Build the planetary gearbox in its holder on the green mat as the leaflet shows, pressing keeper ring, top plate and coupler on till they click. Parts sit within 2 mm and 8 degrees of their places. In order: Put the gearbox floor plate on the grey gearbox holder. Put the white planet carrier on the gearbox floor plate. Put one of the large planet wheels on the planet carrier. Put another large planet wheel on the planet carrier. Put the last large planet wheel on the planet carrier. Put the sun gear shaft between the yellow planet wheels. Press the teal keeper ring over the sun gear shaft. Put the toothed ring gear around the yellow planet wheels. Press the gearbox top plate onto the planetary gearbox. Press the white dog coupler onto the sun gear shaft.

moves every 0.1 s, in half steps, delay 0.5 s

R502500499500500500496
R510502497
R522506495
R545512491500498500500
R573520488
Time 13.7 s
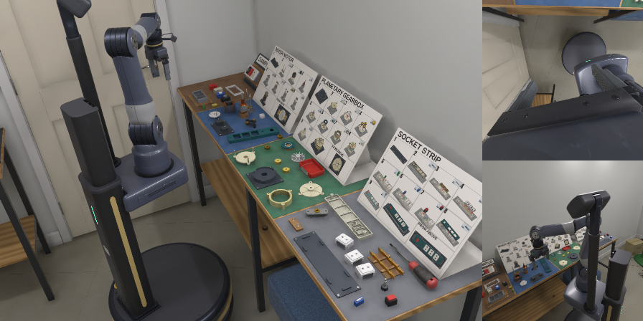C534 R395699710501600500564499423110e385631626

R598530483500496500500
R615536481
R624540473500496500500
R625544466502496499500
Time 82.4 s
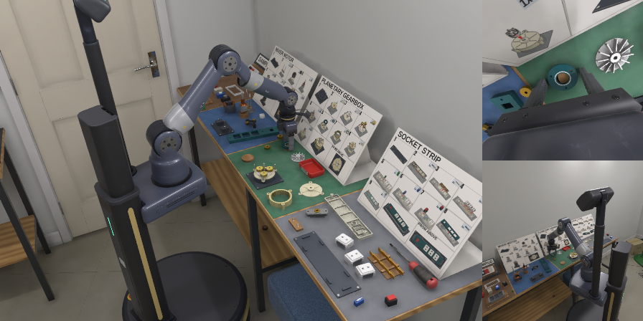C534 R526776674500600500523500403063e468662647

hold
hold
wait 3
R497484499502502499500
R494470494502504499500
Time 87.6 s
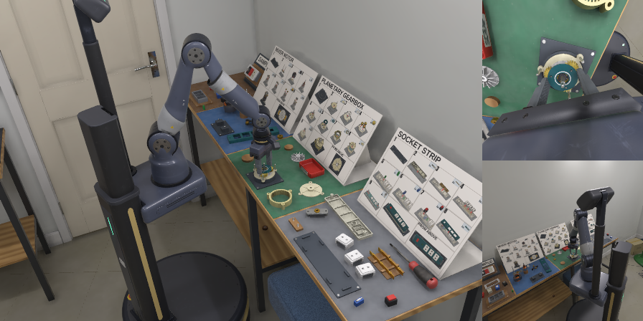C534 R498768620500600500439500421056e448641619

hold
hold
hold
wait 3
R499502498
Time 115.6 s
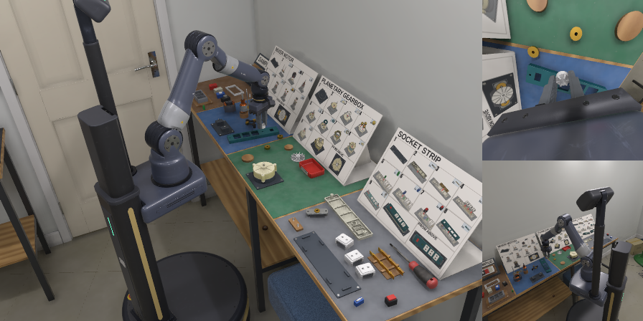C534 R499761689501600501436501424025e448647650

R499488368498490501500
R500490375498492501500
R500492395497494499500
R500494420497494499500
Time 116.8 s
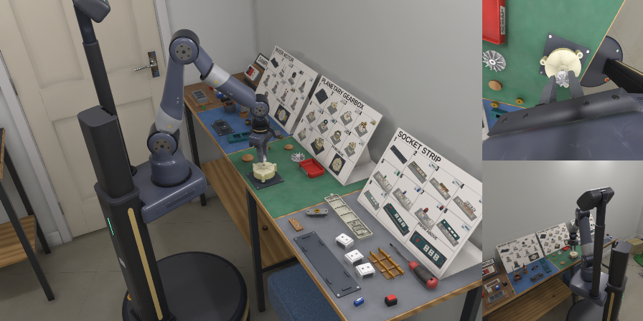C534 R497757620500600500449500414025e439637618

hold
R499500503
hold
R500500500
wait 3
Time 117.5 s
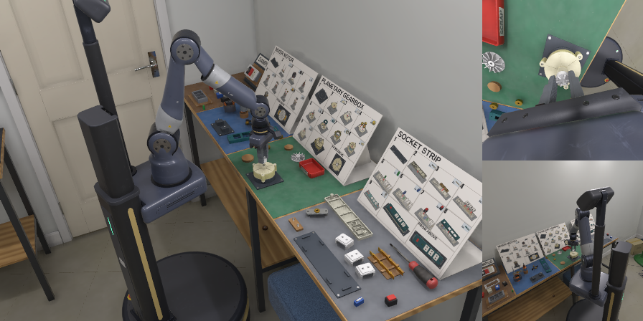C534 R497757620500600500449500414025e439637618

hold
hold
R499504498
R499508498500502500500
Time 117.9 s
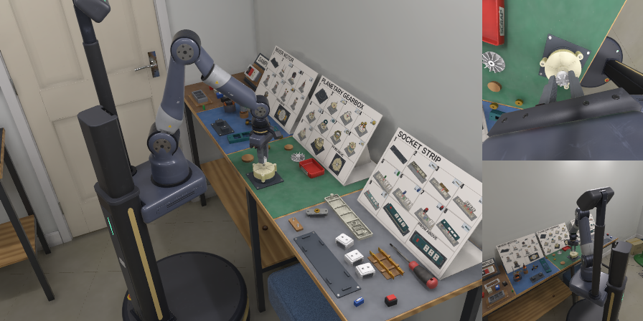C534 R498757620500600500449500414025e440637618

R499512498
R500514500
R500516500
R500518500
hold
R499506498
hold
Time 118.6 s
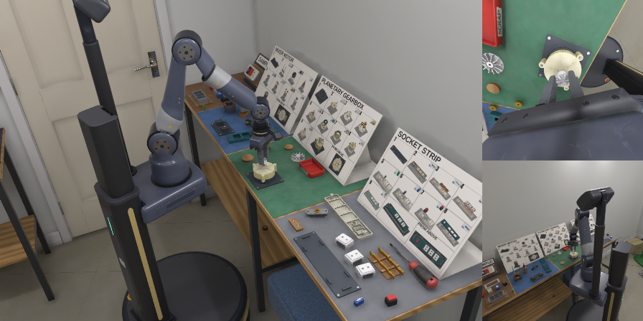C534 R497759620500600500448500414025e441638618

hold
R500494500
R500484500
R500484500
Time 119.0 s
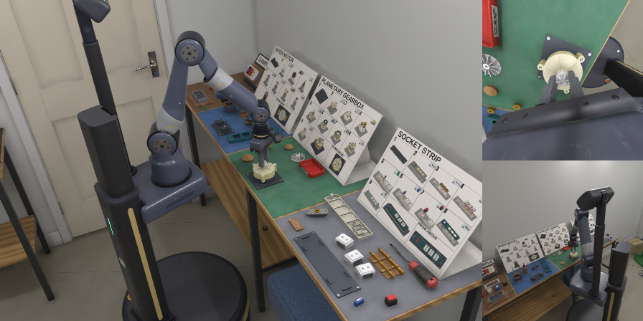C534 R497762620500600500448500414025e443638619

hold
R500496500
hold
hold
hold
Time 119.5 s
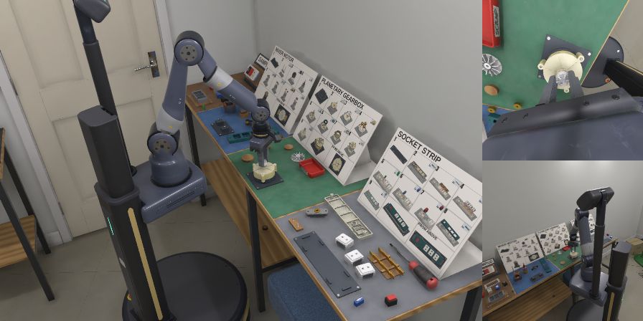C534 R498760620500600500448500414025e442638618

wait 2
R499508498
R499516498
R499512498
R500504500500500500515
R500500500500500500511
hold
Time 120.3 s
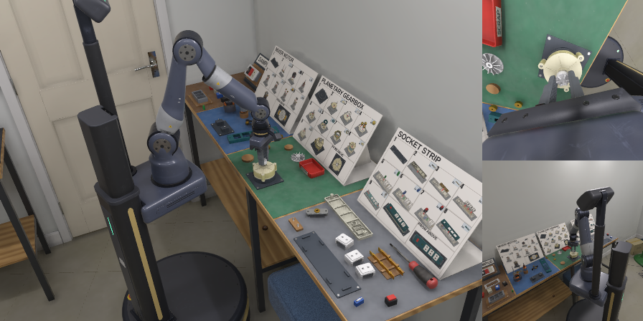C534 R498759620500600500448500414025e441638618

hold
hold
hold
R497484499
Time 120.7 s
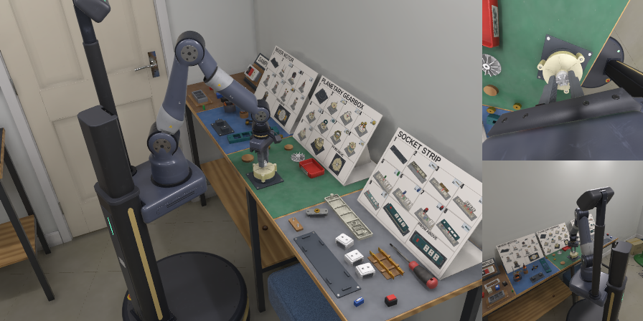C534 R498762620500600500448500414027e443638618

R497462499
R496430500
R490406499
R478396498
R470402496
R475426496
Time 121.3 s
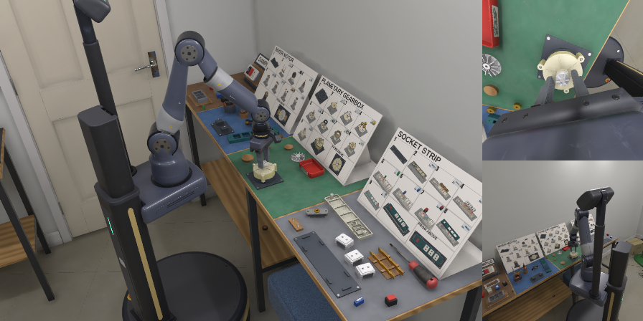C534 R497761620500600500448500414036e442638618

R483452498
R493478499
hold
hold
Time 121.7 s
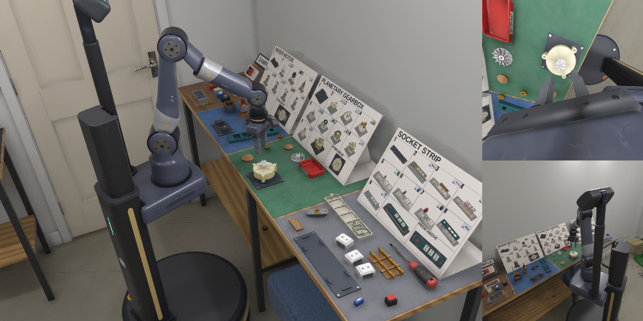C534 R495742620500600500448500415036e427633618

hold
hold
hold
hold
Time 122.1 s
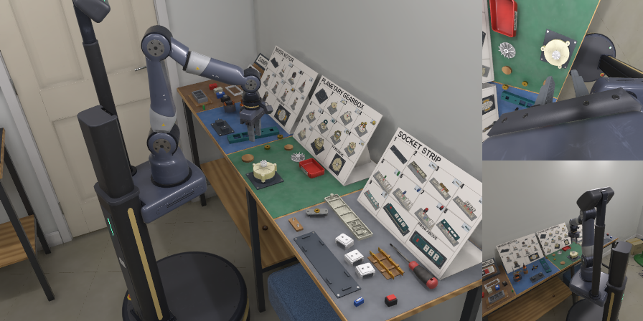C534 R491730619500600500448500415036e417631618

hold
hold
hold
hold
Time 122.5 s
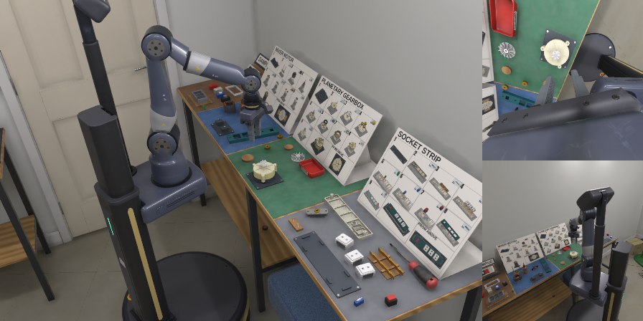C534 R491730619500600500448500415036e417631618

hold
hold
hold
hold
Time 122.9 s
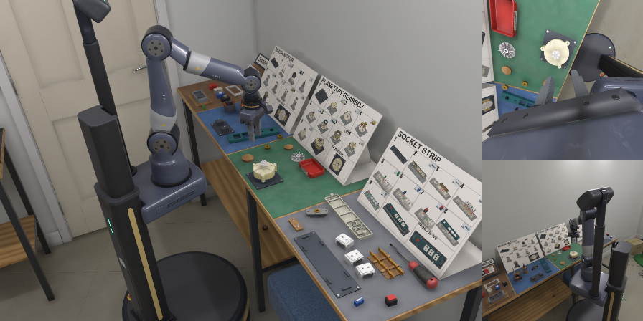C534 R491731619500600500448500415036e417631618

done
